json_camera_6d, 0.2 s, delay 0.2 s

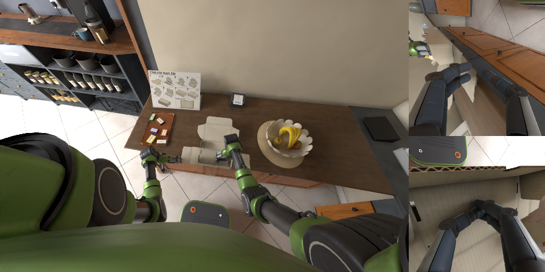R 101 169 975, -51 52 69, -86 -38 -34, 0, tips 0 6 139, 12 3 144, -12 5 144. L -179 179 978, 83 20 53, -56 35 75, 19, tips 0 18 145, 12 -18 146, -12 -18 146. Base. Camera 939, 0 -51 -86
{"right": {"position": [0.101, 0.169, 0.975], "rotation": [-0.086, 0.765, -0.639, -0.857, -0.384, -0.345], "gripper": 0.000, "thumb": [0.000, 0.006, 0.139], "index": [0.012, 0.003, 0.144], "middle": [-0.012, 0.005, 0.144]}, "left": {"position": [-0.179, 0.179, 0.978], "rotation": [0.032, 0.914, -0.404, -0.563, 0.350, 0.748], "gripper": 0.019, "thumb": [0.000, 0.018, 0.145], "index": [0.012, -0.018, 0.146], "middle": [-0.012, -0.018, 0.146]}, "base": [0.000, 0.000, 0.000]}

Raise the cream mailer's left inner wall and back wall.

{"right": {"position": [0.102, 0.176, 0.978], "rotation": [-0.087, 0.755, -0.650, -0.860, -0.387, -0.334], "gripper": 0.000, "thumb": [0.000, 0.023, 0.127], "index": [0.012, -0.017, 0.133], "middle": [-0.012, -0.017, 0.133]}, "left": {"position": [-0.149, 0.167, 0.961], "rotation": [0.038, 0.915, -0.401, -0.569, 0.350, 0.744], "gripper": 0.023, "thumb": [0.000, 0.020, 0.146], "index": [0.012, -0.020, 0.147], "middle": [-0.012, -0.019, 0.146]}, "base": [0.000, 0.000, 0.000]}
